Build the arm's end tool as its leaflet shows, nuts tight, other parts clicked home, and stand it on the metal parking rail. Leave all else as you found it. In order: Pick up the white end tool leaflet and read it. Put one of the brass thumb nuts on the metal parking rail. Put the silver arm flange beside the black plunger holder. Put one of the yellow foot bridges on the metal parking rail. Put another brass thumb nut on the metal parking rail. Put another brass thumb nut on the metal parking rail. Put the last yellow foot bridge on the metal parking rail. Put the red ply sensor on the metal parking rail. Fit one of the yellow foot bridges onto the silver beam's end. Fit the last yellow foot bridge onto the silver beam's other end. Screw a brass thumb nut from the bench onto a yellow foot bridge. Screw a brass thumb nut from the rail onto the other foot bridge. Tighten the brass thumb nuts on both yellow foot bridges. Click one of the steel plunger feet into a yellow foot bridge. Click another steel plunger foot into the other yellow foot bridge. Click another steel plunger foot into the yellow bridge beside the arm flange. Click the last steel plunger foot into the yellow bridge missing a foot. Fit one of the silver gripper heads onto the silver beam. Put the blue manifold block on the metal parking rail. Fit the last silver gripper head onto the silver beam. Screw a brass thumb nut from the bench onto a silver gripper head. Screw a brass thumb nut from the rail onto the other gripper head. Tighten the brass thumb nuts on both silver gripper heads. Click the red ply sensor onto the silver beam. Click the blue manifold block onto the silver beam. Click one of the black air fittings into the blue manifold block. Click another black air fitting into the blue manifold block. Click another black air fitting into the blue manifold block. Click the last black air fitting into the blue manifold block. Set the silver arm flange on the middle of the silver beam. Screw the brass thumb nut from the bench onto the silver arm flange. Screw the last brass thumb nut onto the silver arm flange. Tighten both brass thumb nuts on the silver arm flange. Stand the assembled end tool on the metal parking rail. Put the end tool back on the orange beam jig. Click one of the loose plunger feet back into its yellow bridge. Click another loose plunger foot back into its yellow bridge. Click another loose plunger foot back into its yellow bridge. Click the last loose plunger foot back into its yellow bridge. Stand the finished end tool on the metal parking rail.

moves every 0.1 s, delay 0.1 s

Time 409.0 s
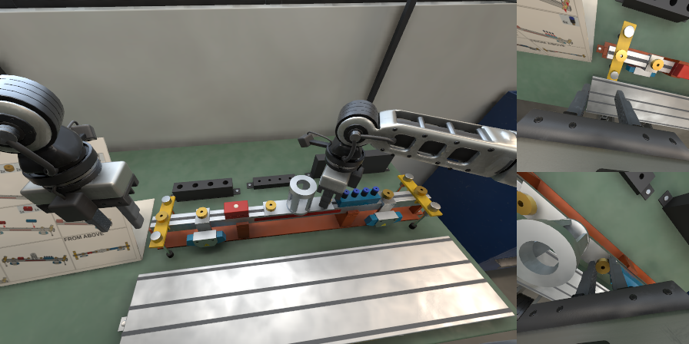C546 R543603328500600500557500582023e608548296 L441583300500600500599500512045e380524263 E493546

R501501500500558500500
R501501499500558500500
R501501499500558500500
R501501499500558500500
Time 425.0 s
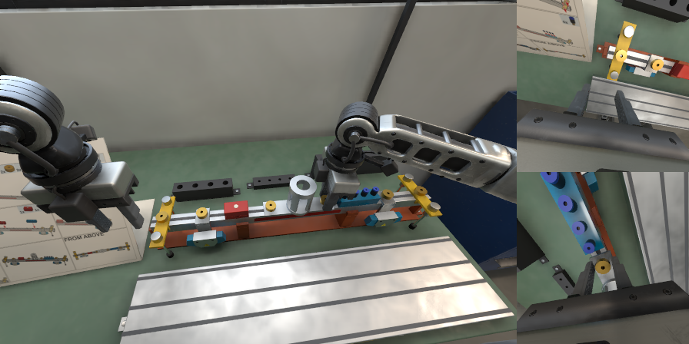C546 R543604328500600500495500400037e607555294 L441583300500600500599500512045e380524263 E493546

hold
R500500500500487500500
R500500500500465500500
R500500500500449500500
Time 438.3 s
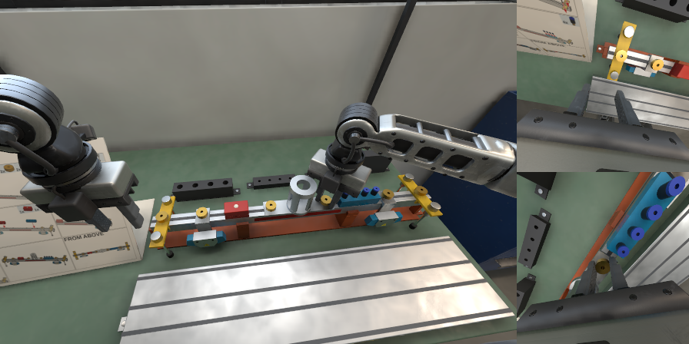C546 R543604328500600500576500436024e607552295 L441583300500600500599500512045e380524263 E493546

R500500500499542500500
R500500500500542500500
R500500500500542500500
R500501499500532500500
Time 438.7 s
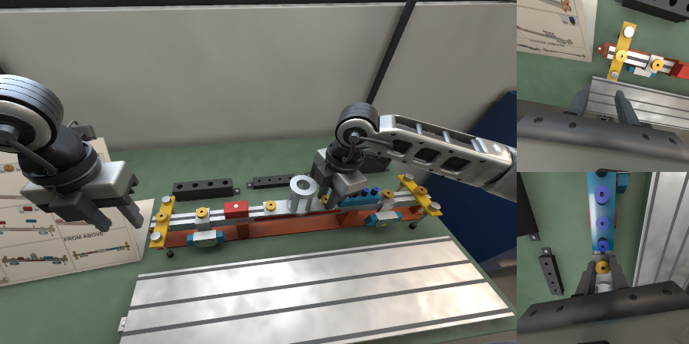C546 R543604328500600500533500406025e607554295 L441583300500600500599500512045e380524263 E493546

R500501500500515500500
R500500500
hold
hold
R500500500500502500514
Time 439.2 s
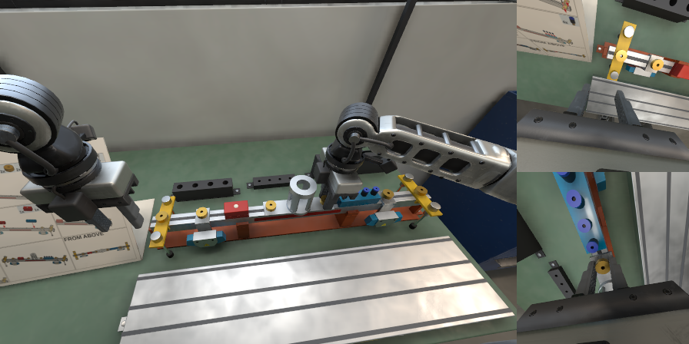C546 R543604328500600500506500400024e607555294 L441583300500600500599500512045e380524263 E493546

R500500500500502500509
hold
hold
hold
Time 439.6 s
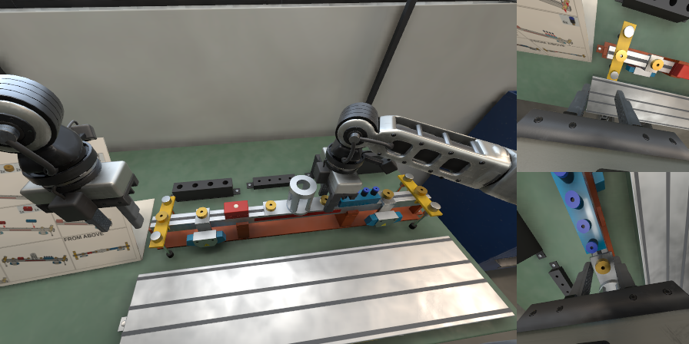C546 R543604328500600500504500400038e607555294 L441583300500600500599500512045e380524263 E493546

hold
R500498500 L501501501500497500500
R500494500 L502502503500492500500
R501487500500498500500e500491503 L505505506500484500500
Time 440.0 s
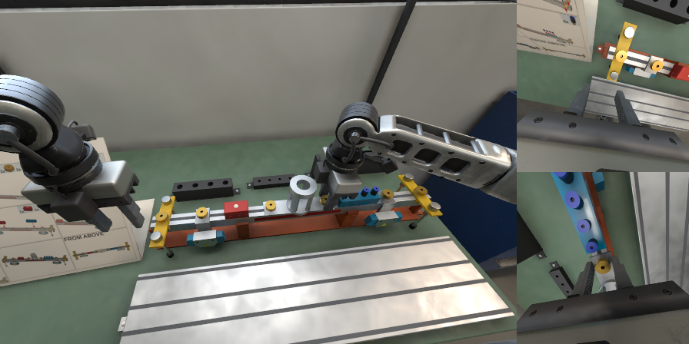C546 R543603328500600500504500400033e607555294 L441583300500600500599500515045e380524263 E493546

R502480500500494500500 L508509510500475500500
R505477501500487500513 L510511512500467500500e509500516
R509477501500477500500 L511512514500463500500e510499517
R515480502500467500500 L511512514501461500500e510500516
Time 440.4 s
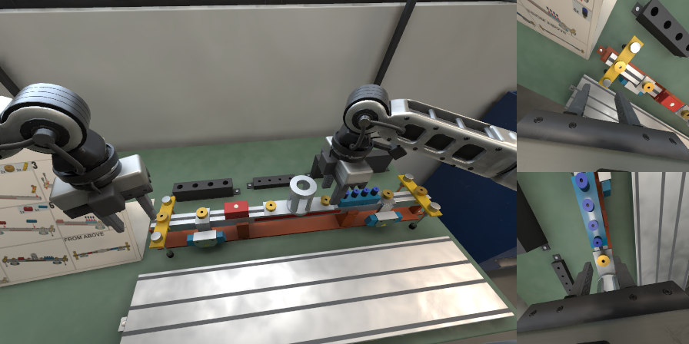C546 R544595328499600500518500402046e608551295 L445587304500600500585500553045e382524268 E493546

R521486502500461500500 L511513514501461500500
R525493503500459499500 L512512515500461500500
R527498503500458499500 L512512515500460500500
R528500504500457500500 L511512514500462500500
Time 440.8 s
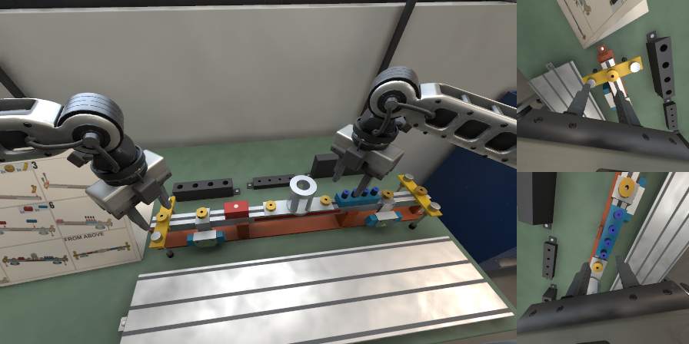C546 R553590329500600500569500427046e613547291 L450592311500600500542501591045e387525275 E493546

R529500504500457500500 L510512513501464500500
R529500503500457500500 L509509511501470500500e510501511
R529500503500458500500 L507506508500479500500
R529500504500458500500 L504503504500488500500
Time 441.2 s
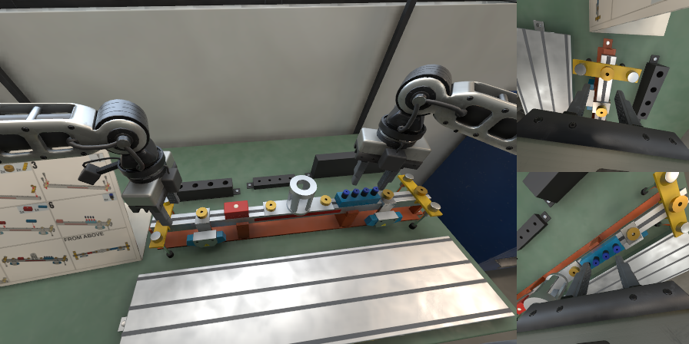C546 R566590330500600500598500482046e619543284 L454597316500600500495500600045e392527281 E493546

R529500504500457500500
R528500504500457500500
R528500503500457499500
R529500503500457499500
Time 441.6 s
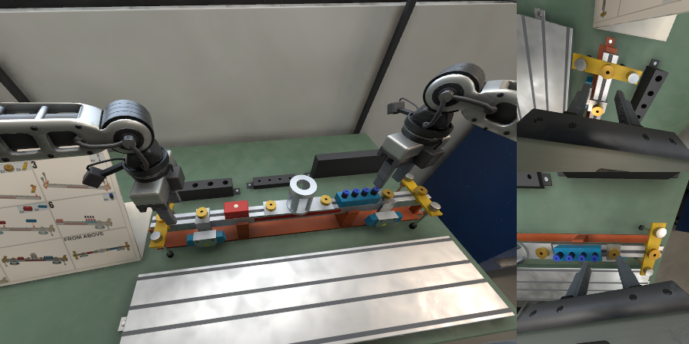C546 R578590332500600500590500543046e623541277 L454597317500600500488500599045e393527282 E493546

R529500504500458500500
R528502504500458500500
R526505503500457500500
R522509503500458500500
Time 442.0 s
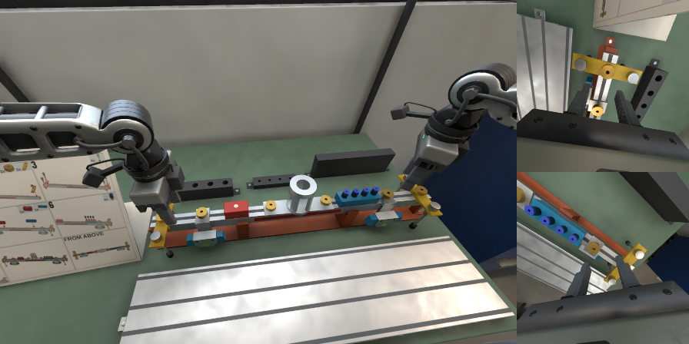C546 R589590333500600500555500584046e626539272 L454597317500600500488500599045e393527282 E493546

R518515502500460500500
R514516501500467500500
R509513501501476500500
R504508501501486500500
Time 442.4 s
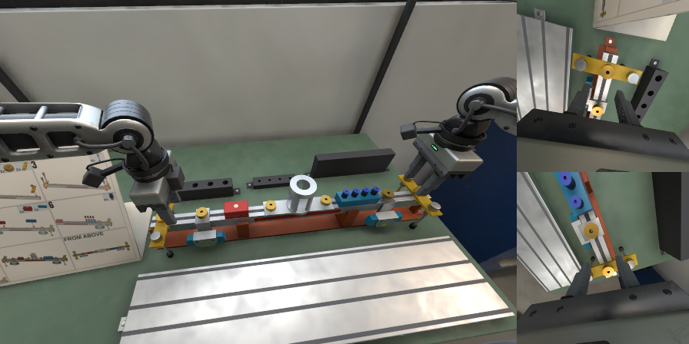C546 R597596334500600500497500600046e627538269 L454597317500600500488500599045e393527282 E493546

hold
R500500500500499500500
R500500500
hold
R500502500 L500503501
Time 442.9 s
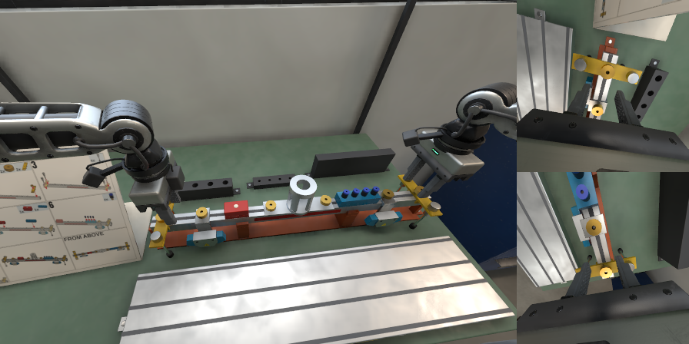C546 R598597334500600501488499599046e627538268 L454597317500600500488500599045e393527282 E493546

R500506500 L500506501
R500513500 L500513501
R500520500 L500520500
R500524500 L500525500
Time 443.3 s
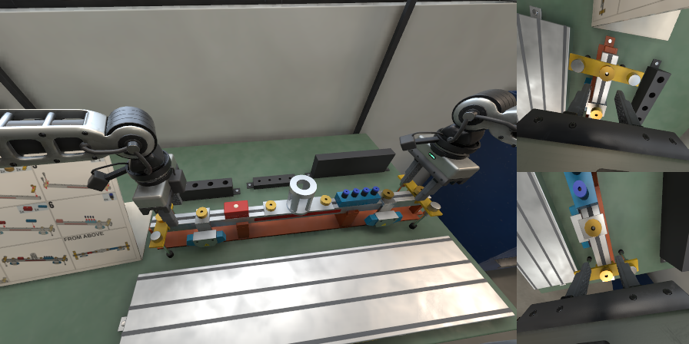C546 R598601334500600501489499599046e627539268 L454601317500600500488500599045e393529283 E493546

R500526499e499501503 L500527500
R500525500e498503504 L500525500
R500520501 L500520500
R500515500 L500514500
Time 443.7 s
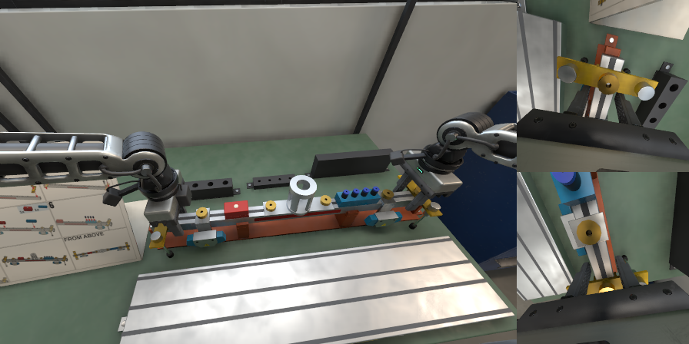C546 R598612334500600500489500599046e626541269 L454612317500600500488500599045e395534284 E493546

R500508500 L500508501
R500504500 L500504500
hold
hold
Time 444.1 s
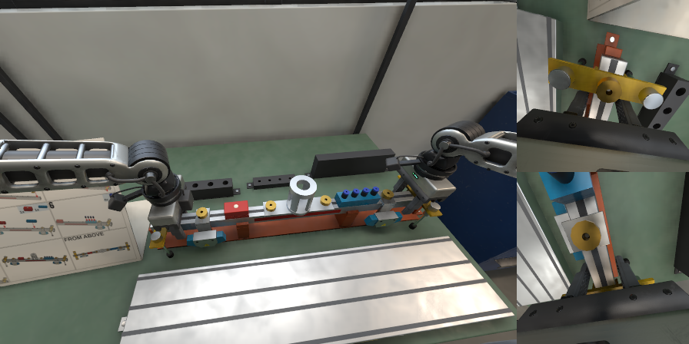C546 R598616335500600501489499599046e626542270 L454615317500600500488500599045e395536285 E493546

R500499500500500500460 L500500500500500500460
R500499500500500500460 L500500500500500500460
R500500500500500500460 L500500500500500500460
R500500500 L500500501500500500490
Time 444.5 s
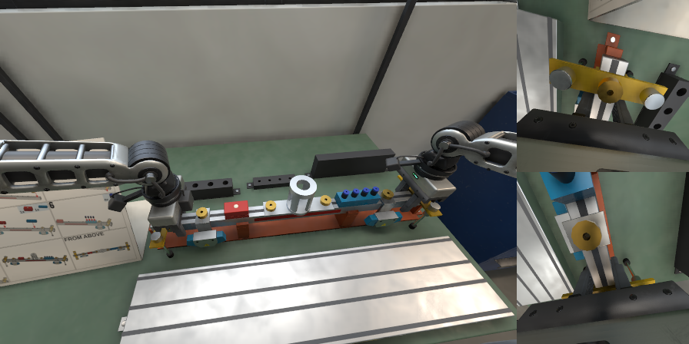C546 R598615334500600500488500599030e626542270 L454615317500600500488500599030e395536285 E493546

L500500501500500500490
L500500501500500500490
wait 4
R500498500 L500498501
R500497500 L500497501
R500493500 L500493501
R500489500 L500489501
R500485501 L500485501
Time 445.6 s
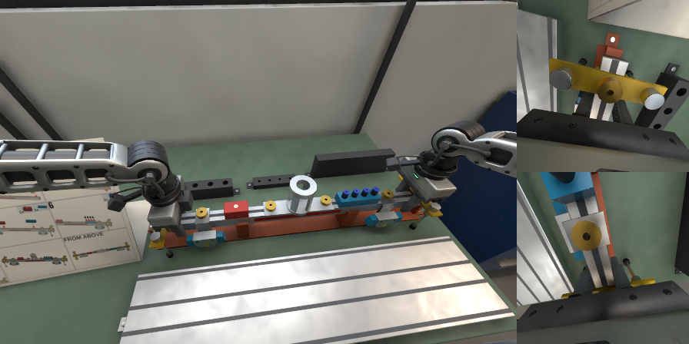C546 R598615334500600500488500599030e626542270 L454615317500600499488501599030e395536284 E493546

R500484501 L499485501
R500483500 L499483501
R500485500 L499485500
R500489500 L500489499
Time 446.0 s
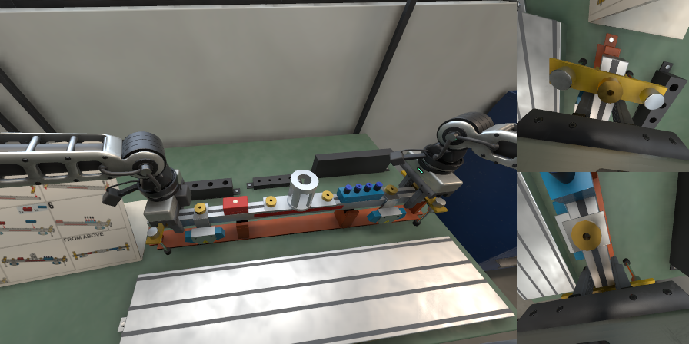C546 R598610334500600500488500599030e626541269 L454610317500600500488500599030e394534283 E493546

R500493500 L500494499
L500495500
hold
hold
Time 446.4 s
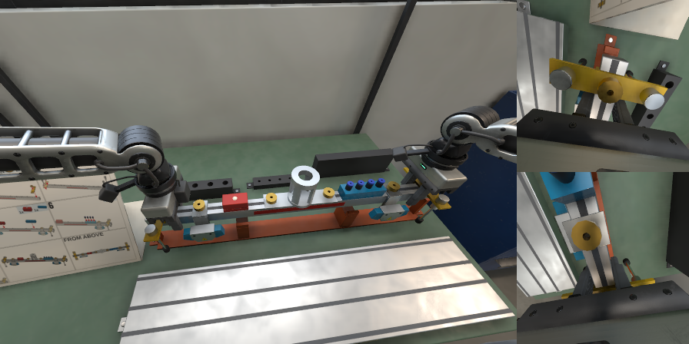C546 R598608334500600500488500599030e626540269 L454608317500600500488500599030e394533283 E493546

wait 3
L500497498
R500496498
hold
hold
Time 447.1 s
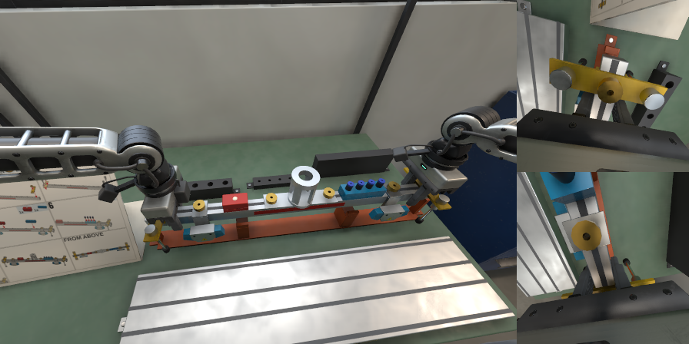C546 R598608334500600500488500599030e626540269 L454608317500600500488500599030e394533283 E493546

hold
B496500500
B486500500
B471500500
B457500500
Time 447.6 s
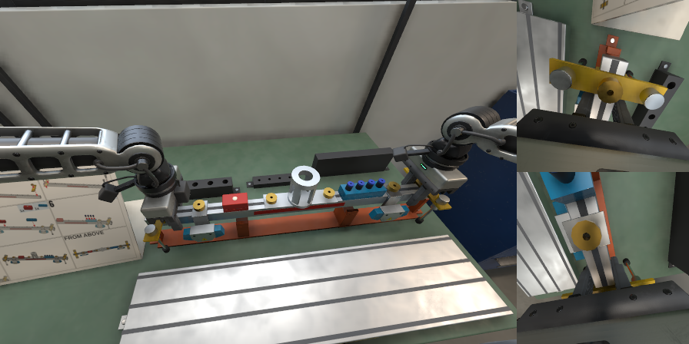C546 R598608334500600500488500599030e626540268 L454608316500600500488500599030e394533282 E493546

B447500500
B441500500
B441500500
B446500500
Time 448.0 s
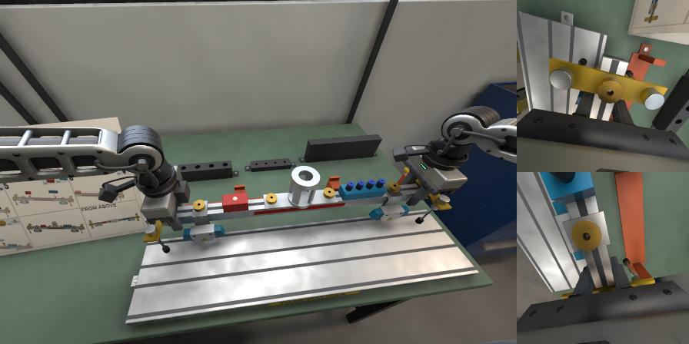C546 R598608334500600500488500599030e626540268 L454608317500600500488500599030e394533283 E493546

L499497500 B455500500
B468500500
B483500500
hold
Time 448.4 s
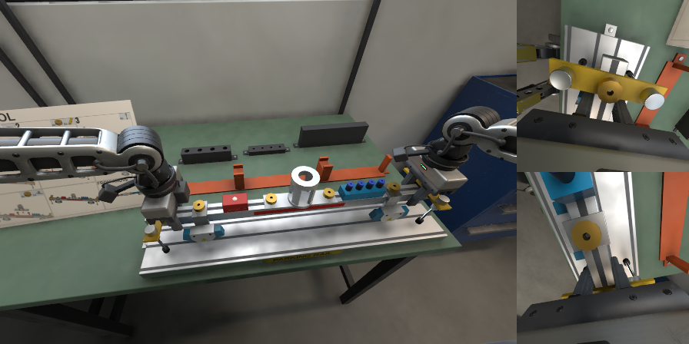C546 R598608334500600501488499599030e626540269 L454608317500600500488500599030e394533284 E493546

hold
hold
R500496499
hold
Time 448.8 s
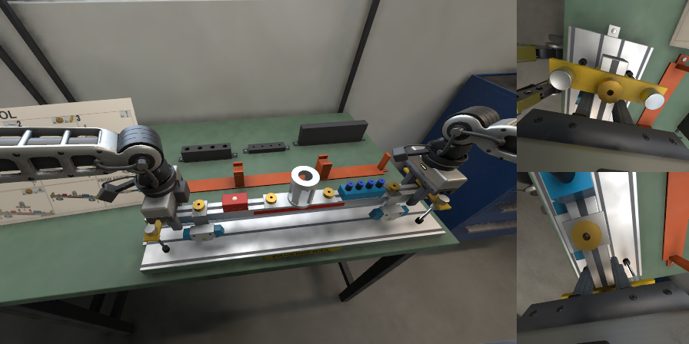C546 R598608334500600500488500599030e626540268 L454608317500600500488500599030e394533283 E493546

hold
hold
R500498499 L500499499
R500500499 L500501499
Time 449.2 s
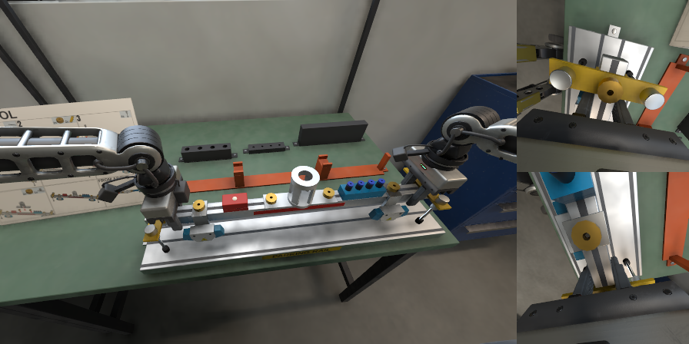C546 R598608334500600500488500599030e626540269 L454608317500600500488500599030e394533283 E493546

R500500499
hold
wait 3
R500496500
R499496501
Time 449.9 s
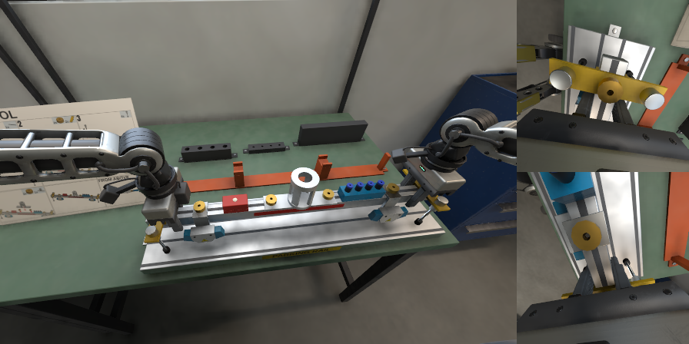C546 R598609334500600500488500599030e626540269 L454609317500600500488500599030e394533283 E493546

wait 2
R500496499
hold
L500498499
R500498500 L500499499
L500499499
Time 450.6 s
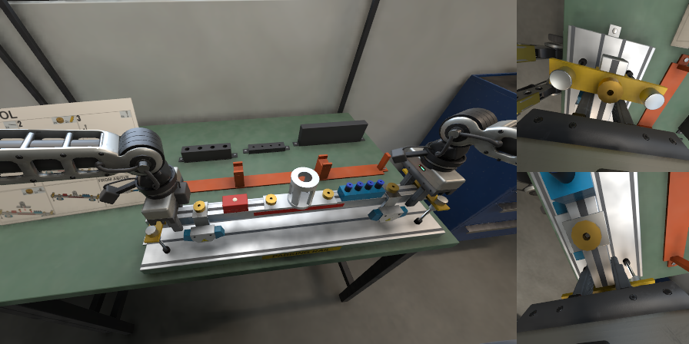C546 R598609334500600500488500599030e626540269 L454609317500600500488500599030e394533283 E493546

R500498499
hold
hold
hold
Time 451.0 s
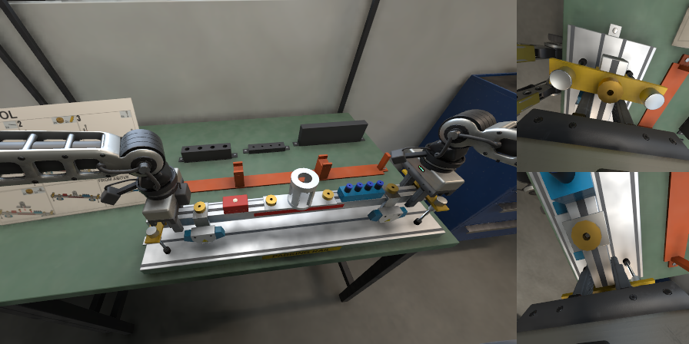C546 R598610334500600500488500599030e626541269 L454610317500600500488500599030e394534283 E493546

R499499500500500500514 L499500499500500500515
R499499500500500500508 L499500499500500500508
hold
L500500500
hold
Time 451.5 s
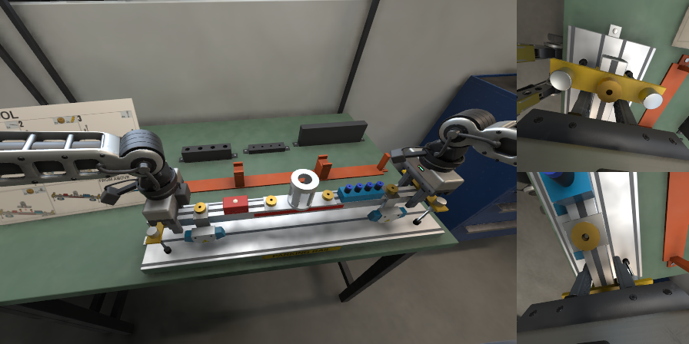C546 R598609335500600501488499599038e626541269 L454610317500600500488500599038e394534284 E493546

hold
hold
hold
hold
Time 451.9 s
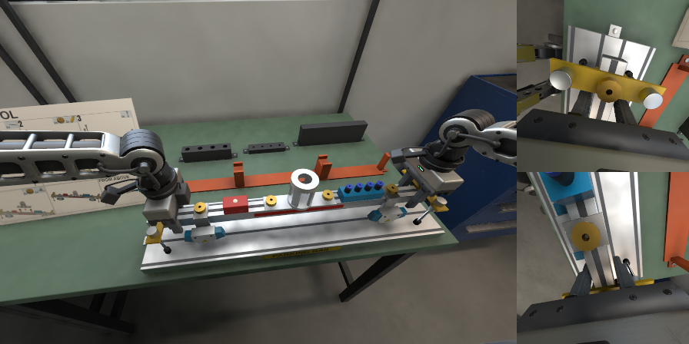C546 R598610335500600500488500599038e626541269 L454610317500600500488500599038e394534284 E493546

hold
R500500500 L500500501
hold
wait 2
R500500500500500500462 L500500500500500500462
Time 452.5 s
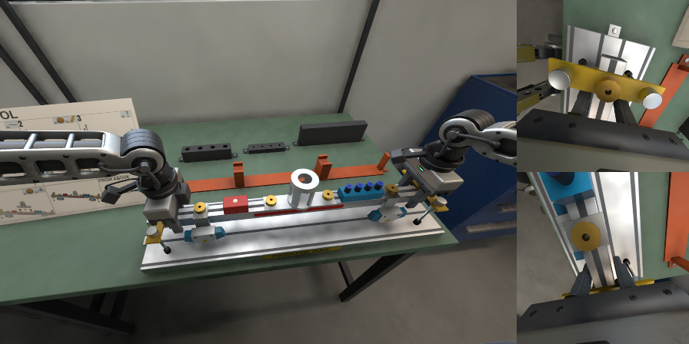C546 R598610334500600500488500599038e626541269 L454610317500600500488500599038e394534284 E493546

hold
hold
hold
hold
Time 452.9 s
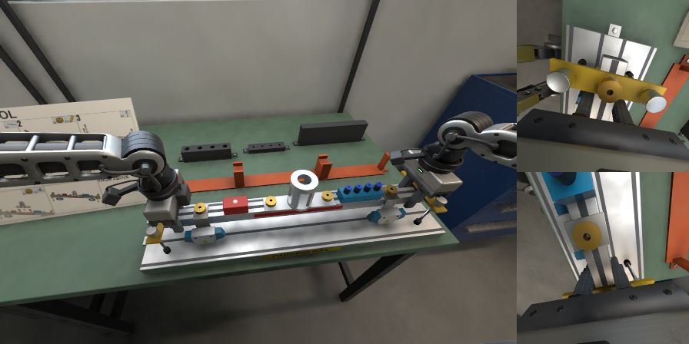C546 R598611334500600500488500599030e626541269 L454611317499600500488500599030e394534283 E493546

hold
hold
R500495500 L500495499
R500492500 L500493499
R500489499 L500490499
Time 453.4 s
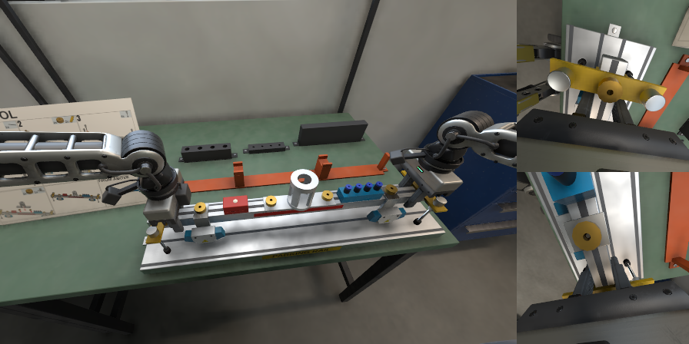C546 R598610334500600500488500599030e626541269 L454610317499600500488500599030e394534283 E493546

R500488499 L500488499
R500487500 L500484500
R500485500 L500485500
R501487499 L500489500
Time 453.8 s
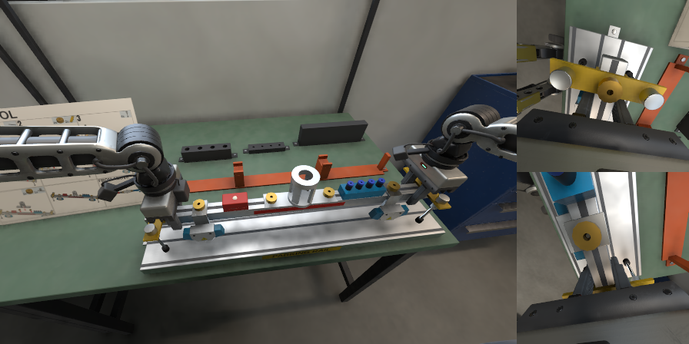C546 R598607334500600500488500599030e626540269 L454606317499600500488500599030e394532283 E493546

R500491499 L500493499
hold
L500496499
hold
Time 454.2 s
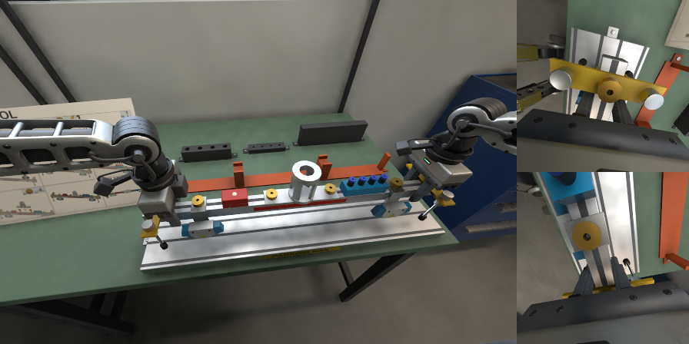C546 R598604334500600500488500599030e626539268 L454604317499600500488500599030e393531283 E493546

hold
B501500500
B509500500
B522500500
R500497501 B536500500
B548500501
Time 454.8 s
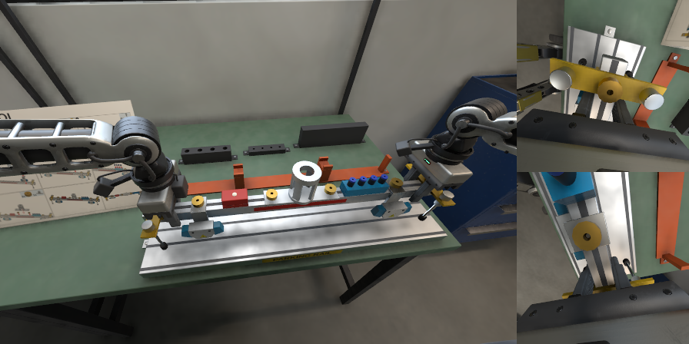C545 R598604335500600501488499599030e626540269 L454604317499600500488499599030e393531284 E493546

B556500501
B560500501
B558500501
B552500501
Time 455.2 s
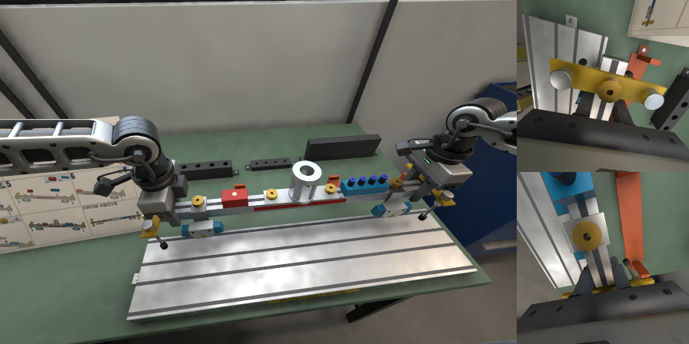C546 R598604334500600500488500599030e626539268 L454604317499600500488500599030e394531283 E493546

B541500500
B528500500
B513500500
hold
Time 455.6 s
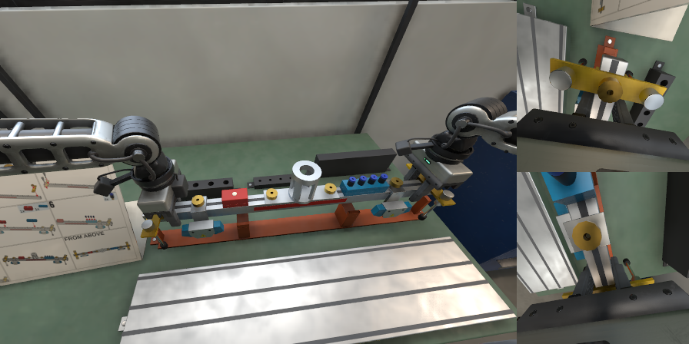C546 R598604334500600500488500599030e626539268 L454604317499600500488500599030e394531282 E493546

hold
hold
hold
hold
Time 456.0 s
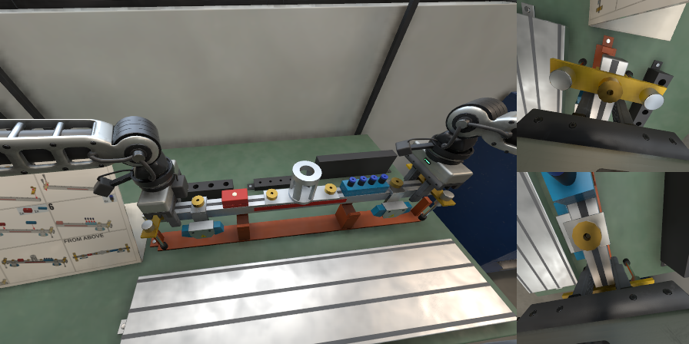C546 R598604334500600500488500599030e626539269 L454604317499600500488500599030e393531283 E493546

hold
R501506495 L501506495
R502514493 L502515493500500499500
R502513493 L502514493
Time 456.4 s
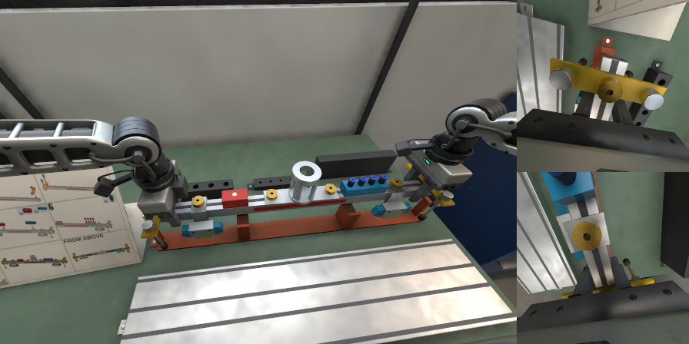C546 R598605334500600500488500599030e627540268 L454605317499600500488500599030e394532283 E493546

R501505497 L501505497
R500500499 L500500499
R500498500
hold
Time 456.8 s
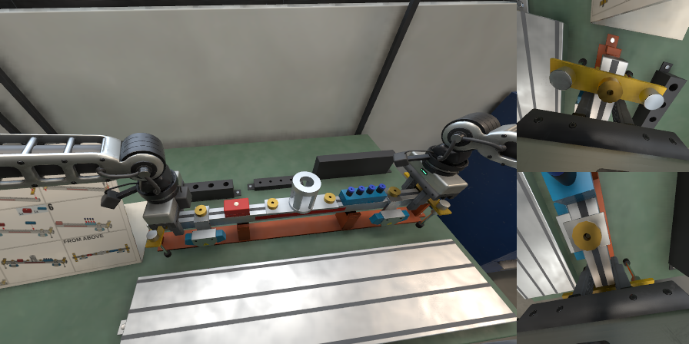C546 R599610332500600500488500599030e627540267 L455610315500600500488500599030e394534283 E493546

L500497499
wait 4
R500496498 L499496498
hold
hold
